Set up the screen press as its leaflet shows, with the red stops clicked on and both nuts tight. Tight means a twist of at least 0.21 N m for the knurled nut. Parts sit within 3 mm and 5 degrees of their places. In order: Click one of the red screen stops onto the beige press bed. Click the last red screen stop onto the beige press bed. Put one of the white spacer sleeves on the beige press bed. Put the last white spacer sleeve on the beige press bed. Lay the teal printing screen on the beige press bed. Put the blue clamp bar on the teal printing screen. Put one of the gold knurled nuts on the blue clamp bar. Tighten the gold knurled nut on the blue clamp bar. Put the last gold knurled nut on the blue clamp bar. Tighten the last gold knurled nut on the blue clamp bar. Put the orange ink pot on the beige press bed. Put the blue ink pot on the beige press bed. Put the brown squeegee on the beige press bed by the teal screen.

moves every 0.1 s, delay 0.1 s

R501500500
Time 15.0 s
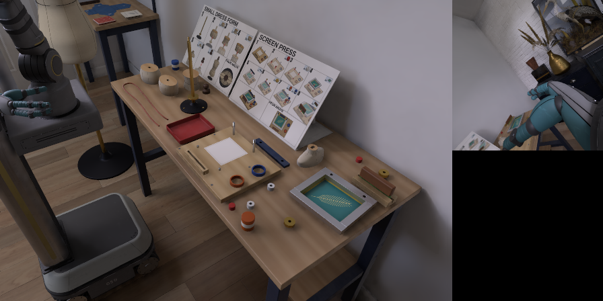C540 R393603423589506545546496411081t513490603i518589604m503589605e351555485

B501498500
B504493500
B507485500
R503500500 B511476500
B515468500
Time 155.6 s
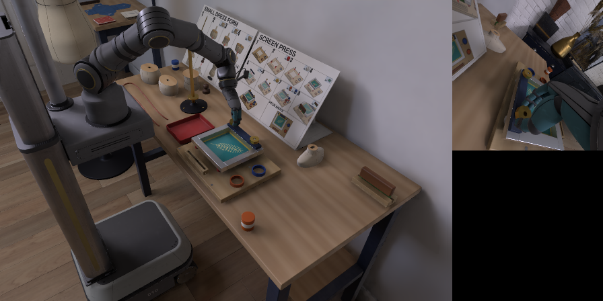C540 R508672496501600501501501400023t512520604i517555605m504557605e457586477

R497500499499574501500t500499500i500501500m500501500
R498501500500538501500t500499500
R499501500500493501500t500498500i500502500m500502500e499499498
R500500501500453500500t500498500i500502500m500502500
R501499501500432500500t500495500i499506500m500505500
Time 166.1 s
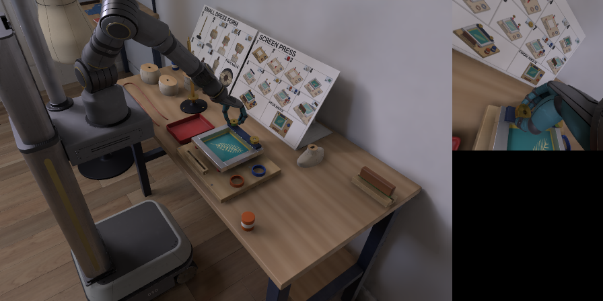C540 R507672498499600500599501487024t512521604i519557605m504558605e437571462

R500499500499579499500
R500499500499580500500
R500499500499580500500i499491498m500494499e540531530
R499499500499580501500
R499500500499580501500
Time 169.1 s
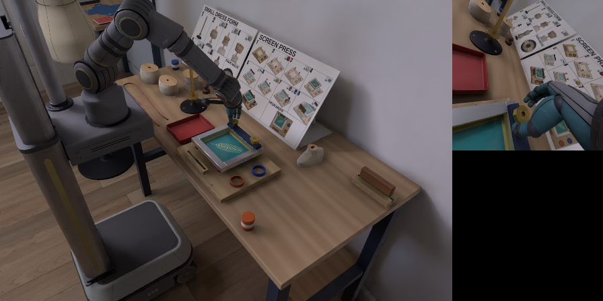C540 R506672497501600501511499599042t512512604i518566605m504566605e446575468

R501501497499421501500i500495500m500495500
R502501498499421500500t500504500i500495500m500495500
R503500499499424500500t500504500i500495500m500495500
R503500500499443501500i500494500m500495500
Rt500504500i500494500m500495500
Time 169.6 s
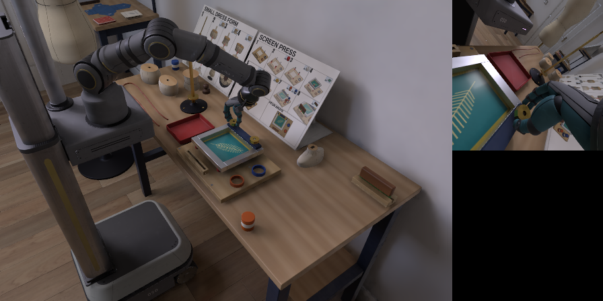C540 R506672496500600501423500563028t513518604i518558606m504558605e459590474

Rt500499500i500499500m500495500
Rt500503500i500497499m500499500
Rt500509498i500493498m500498499
Rt500516496i499489497m500496498
R501500500500504500500i499489497m500495498
R501500500500523499500t500515496i499487497m500493498
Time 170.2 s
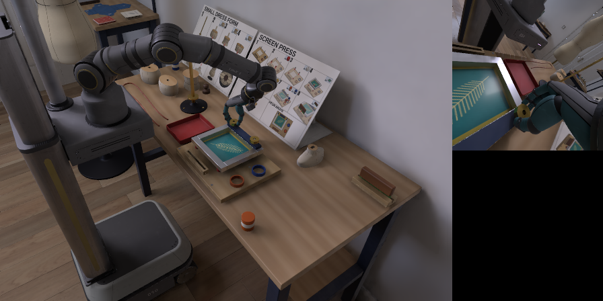C540 R506672496499600500415499553024t514521604i518557605m503557605e460593476

R501499501500545499500
R501499501500565499500
R501500501500575500500i499488496
R501500500500580500500
R502500500501581500500
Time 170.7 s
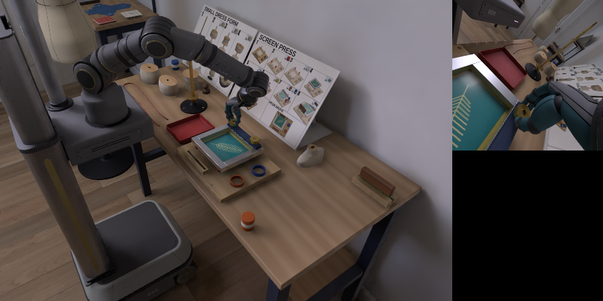C540 R506672497500600500471500596023t514520604i518556605m503556605e452582469

R502500500501582500500
R502500500501582500500
R502499499501581500500
R502500499500580500500i499491497m501497498
R499501498499575501500
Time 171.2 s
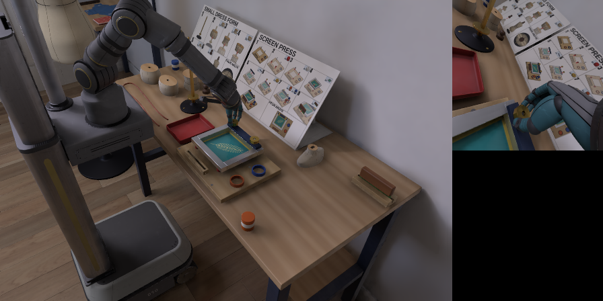C540 R507672498501600501561498580024t514518604i518554605m503554605e438569468

R498501498499569502500e485506467
R498500498500566502500
R499499498500569501500t501518496
R500499498500574499500e522514506
R501500499500578499500
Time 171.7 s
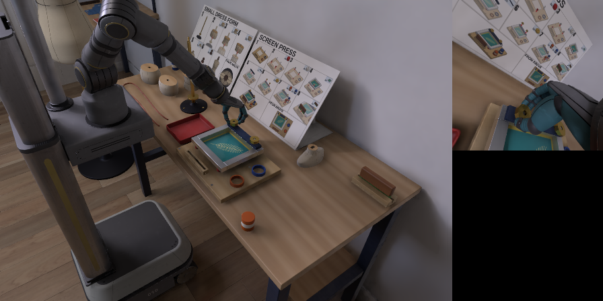C540 R507673498499600500600501491023t513520604i518556605m504557605e437571461

R500500499500580499500
R500500499499580500500e540526529
R500499499499580500500
R499500499499580501500
R499500500499580501500
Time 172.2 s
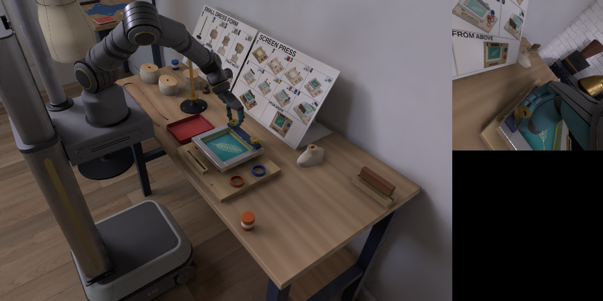C540 R508673497501600501552501415024t512520604i518555605m504556605e451580471

R499500500499580501500e532540524
R499500500499580501500t501510498i500494499m500497500
R499500500499579501500t500501500i500499500m500499500
R499501500499562501500t500499500i500501500m500500499
R499501501500520501500t501498500m500501499
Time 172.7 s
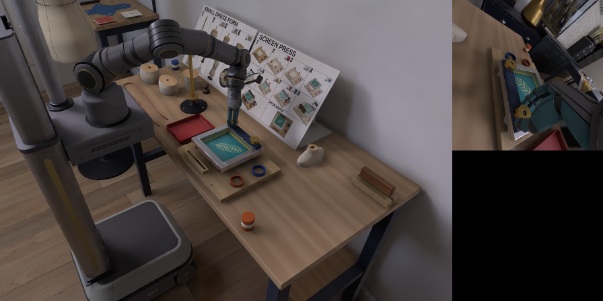C540 R508672496500600500453500412025t511519605i518556605m504558605e461594478

R499501502500476500500t501498500i500502500m500502500
R500500502500443500500t501497500i499502500m500502500
R500499501500427500500t500493500i499508500m500507500e479465485
R500499501500421500500i499510499m500507500
R499499500500420500500i500507500
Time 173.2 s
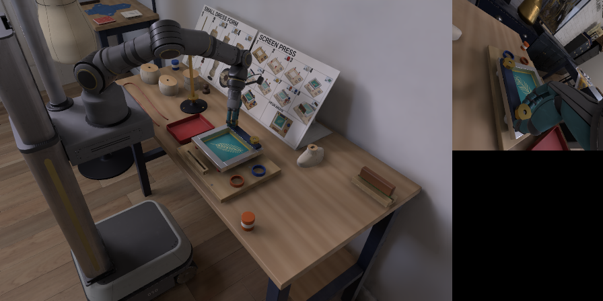C540 R508673497500600500487500401036t512514605i518562605m504563605e457586475

R498499501500420500500e465463473
R497499501499420500500m500501500
R497499501500420500500t501500500e460470469
R497499500500420500500
R498500500500420500500e461482468
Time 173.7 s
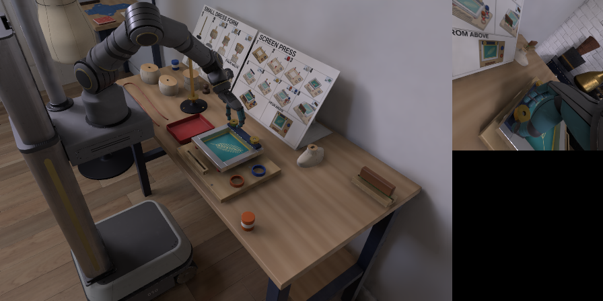C540 R508673497500600500579500439043t512511604i518567605m504567605e443574465

R497500500500422500500
R498500500500429500500
R498501499501437500500
R501499499501440499500e500484532
R503497500502436499500
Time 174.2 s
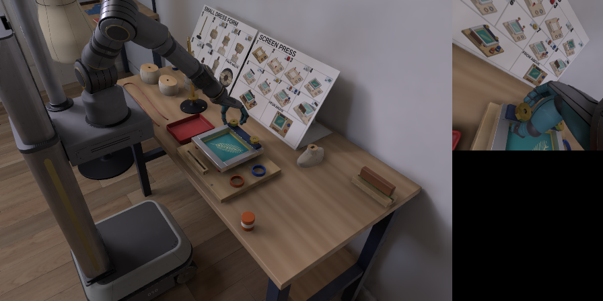C540 R506673497499600499596501528043t513511604i518567605m504567605e435569462

R503495500501429499500
R500496499501424500500
R497499497499421501500
R497500496499421501500
R498501496499420501500t500505500i500495500m500496500
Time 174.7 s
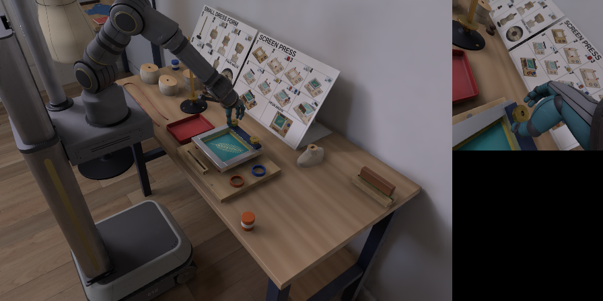C540 R507672497502600501535499594043t513511604i518567605m504567605e444573469

R500501497499421501500
R501501498499420501500t500505500i500495500m500496501
R501501499499421501500t500504500i500494500m500496501
R501500500499429501500t500504500i500494500m500495500
R501500500500451501500t500504500i500494500m500494500
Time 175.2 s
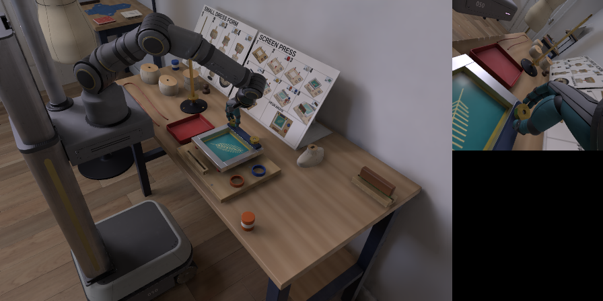C540 R506672496501600500430500572030t513518605i518560606m504561606e458589473

R501500501500473501500t500504500i500499500m500494500
Rt500504500m500500499
R501500500t500502499i500496499m500498499
Rt500508498i500491498m500496498
Rt500513496i500487497m500493498
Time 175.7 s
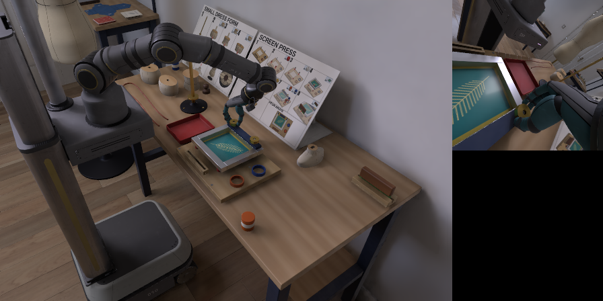C540 R506673496500600500415500553025t513521604i518558606m503558605e460593476

R501500500500508500500t500515496i499487497m500493498
R500500500500529500500
R500500500500552500500
R500500501500569500500
R501500501500577500500t501515496
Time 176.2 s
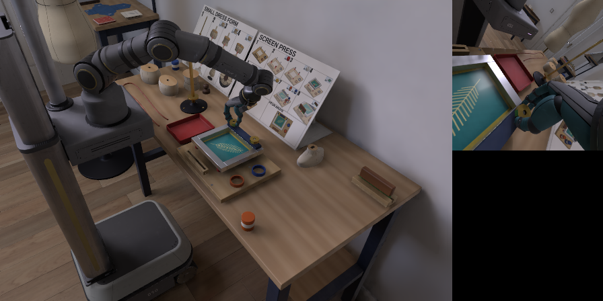C540 R506673496500600500441500581023t513521604i518557606m503557605e457587472

R501500501500580500500
R501500500500581500500
R501500500501581500500
R501500500501581500500
R501500500501581500500
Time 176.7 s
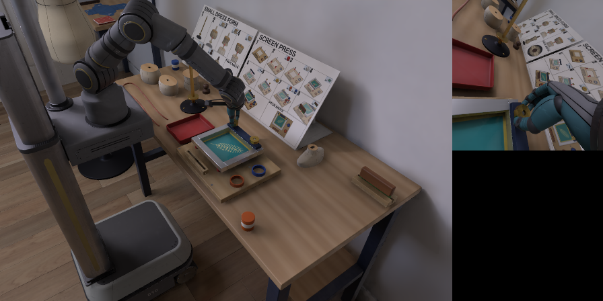C540 R506673498501600501548499588023t514520604i518555605m503556605e443572468

R500501499500578501500
R499502498499570502500
R498501497499561502500t498518495i500493497m500498499
R498500497499557502500
R500499498500561500500
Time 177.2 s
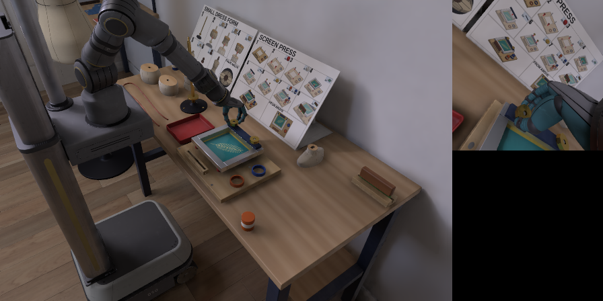C540 R506673498499600500598501520023t512522604i519557605m503558605e435570460

R501499499500569499500t501514496i499489497m501493498e521515503
R501499499500576499500
R501499499500579499500
R501499499499580500500e540524531
R500499499499580500500
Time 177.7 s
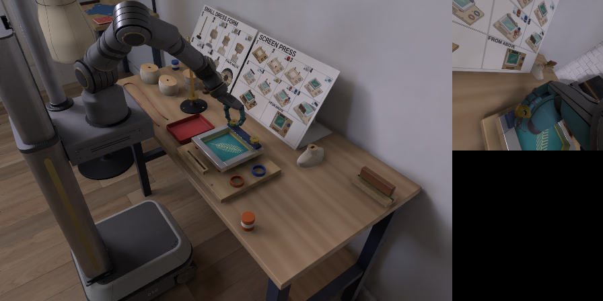C540 R508673497500600501572501430023t512520604i519555605m504557605e445576465

R499500499499580501500
R498499499499580501500e535536528
R498500499499579501500t502517496m500495499
R498500499499579501500t501512497i499494498m500496499
R498500500499579501500t500503500i500498500m500499500
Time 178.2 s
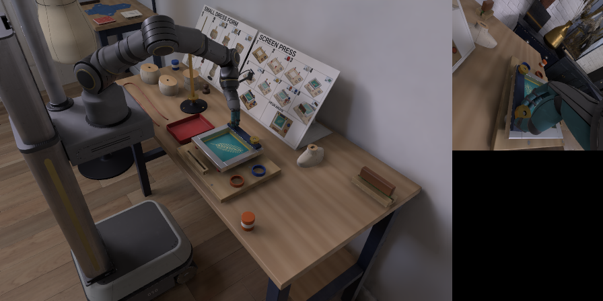C540 R508673496500600501476501403024t512520604i518556605m504557605e458589474

R499500500499569501500t500499500i500501500m500501500
R499500501499529501500t500498500i500501500m500501500
R500500501499485500500t500498500i500502500m500502500
R500500501500448500500t500498500i500502500m500502500e488477491
R500499501500430500500t500494500i500507500m500506500
